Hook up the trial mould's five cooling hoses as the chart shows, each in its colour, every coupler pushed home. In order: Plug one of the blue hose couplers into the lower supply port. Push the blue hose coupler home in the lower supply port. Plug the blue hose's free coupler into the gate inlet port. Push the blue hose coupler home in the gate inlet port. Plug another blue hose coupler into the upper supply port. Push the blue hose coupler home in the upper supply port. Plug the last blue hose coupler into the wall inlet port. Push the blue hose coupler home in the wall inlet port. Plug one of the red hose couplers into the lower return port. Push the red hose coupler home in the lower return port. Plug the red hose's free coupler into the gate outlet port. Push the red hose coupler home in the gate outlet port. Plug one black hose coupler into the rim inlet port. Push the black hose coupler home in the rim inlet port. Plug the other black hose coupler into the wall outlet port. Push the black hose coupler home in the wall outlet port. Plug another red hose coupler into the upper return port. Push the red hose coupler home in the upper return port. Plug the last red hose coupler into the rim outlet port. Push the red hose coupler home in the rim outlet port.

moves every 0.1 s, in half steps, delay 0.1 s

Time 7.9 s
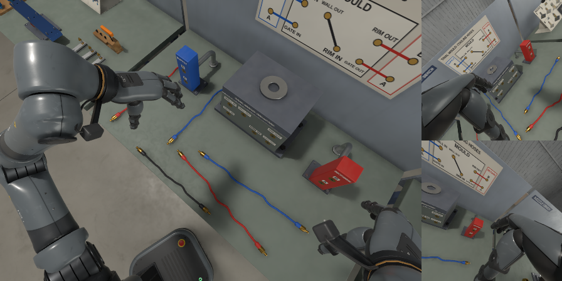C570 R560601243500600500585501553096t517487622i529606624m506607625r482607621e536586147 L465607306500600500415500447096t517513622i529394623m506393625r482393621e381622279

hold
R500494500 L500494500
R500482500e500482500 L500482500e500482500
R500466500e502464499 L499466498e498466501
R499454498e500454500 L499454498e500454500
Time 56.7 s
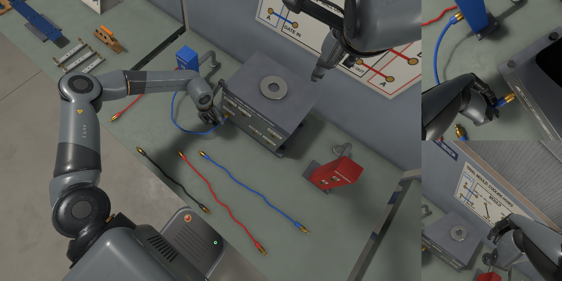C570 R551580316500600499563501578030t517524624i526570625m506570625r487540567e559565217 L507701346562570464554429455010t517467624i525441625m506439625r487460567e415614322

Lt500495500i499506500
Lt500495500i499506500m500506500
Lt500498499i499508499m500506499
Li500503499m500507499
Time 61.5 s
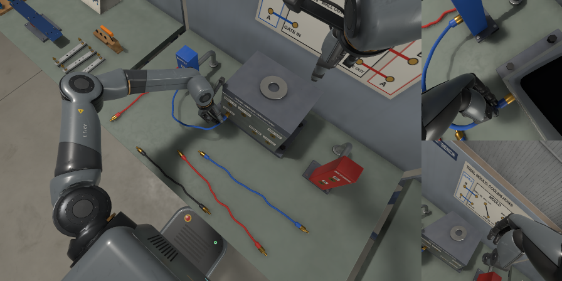C570 R551580316500600499563501578030t517524624i526570625m506570625r487540567e559565217 L507700348562570464554429454001t516465624i524446626m506450625r486457556e415614322

L502500499t502488495i500502497m500496497r500501505
L502500499t501507499i501487499m500483500r500503507
L500498500t501513499i501485499m500481500r500501507
R502500499 L494492502t500516500i501485498m500484500r500501505
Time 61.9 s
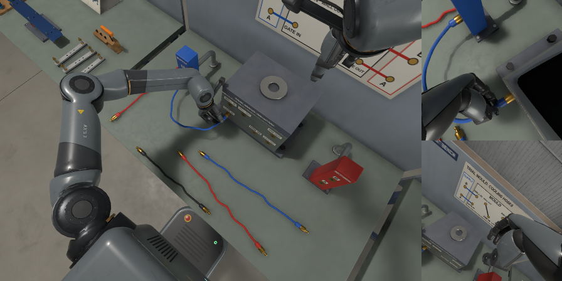C570 R551580316500600499563501578030t517524624i526570625m506570625r487540567e559565217 L507700348562570464554429454005t517464623i524442625m506442624r487458561e415615322

R502500499 L486484504t500510500i501492499m500493500r500500504
L474466500t500503501i500498500m500499501r500501502
L462446493501496502500t500499501m500502501
L460438483506482508500
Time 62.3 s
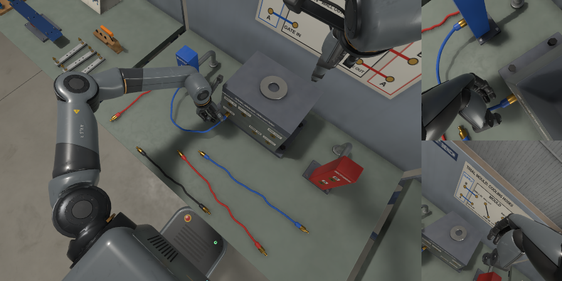C570 R551580316500600499563501578030t517524624i526570625m506570625r487540567e559565217 L503695348562570465554429454033t517478624i526429624m506429625r487460567e409610320

L469442468512464517500t500499500i500501500
L478460459512454523500e502458495
R504500498 L485478456511452526500
L493494453509452526500
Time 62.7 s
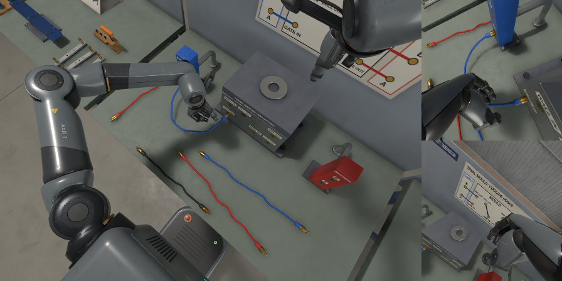C570 R551580315500600499563501578030t517524624i526570625m506570625r487540567e559565217 L497685343561578484570438464031t517477624i526430625m506430625r487460566e406603318

L495504452508450529500
L495510454504450529500
L498514455502450530500
L500516454499450529500
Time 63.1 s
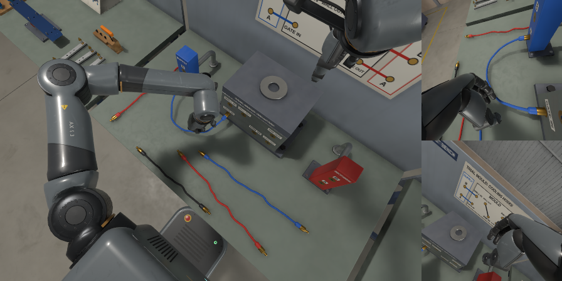C570 R551580315500600499563501578030t517524624i526570625m506570625r487540567e559565217 L495685333546589508589455492031t517477624i526430625m506430625r487460566e416602321

L500514454497450528500
L500512454494450527500
L499508457492452527500e554514503
L500516465490452526500
